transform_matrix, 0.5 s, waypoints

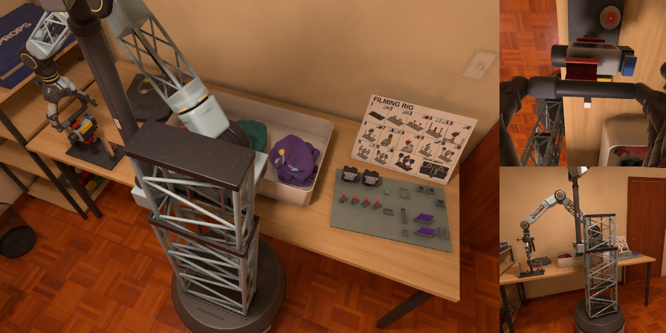R 136 705 265, -1 0 -100, 100 -4 -1, 119, tips 0 -74 176, 30 95 176, 0 69 179, -30 97 176. Base. Camera -507 -310 1181, 57 22 -79, 36 -93 0
matrix: 0.041 0.999 -0.013 0.136 0.999 -0.041 -0.001 0.705 -0.001 -0.013 -1.000 0.265; gripper: 0.119; thumb: 0.000 -0.074 0.176; index: 0.030 0.095 0.176; middle: 0.000 0.069 0.179; ring: -0.030 0.097 0.176
base: 0.000 0.000 0.000

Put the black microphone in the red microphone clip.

matrix: 0.041 0.999 -0.013 0.138 0.999 -0.041 -0.001 0.709 -0.001 -0.013 -1.000 0.264; gripper: 0.104; thumb: 0.000 -0.059 0.178; middle: 0.000 0.046 0.179
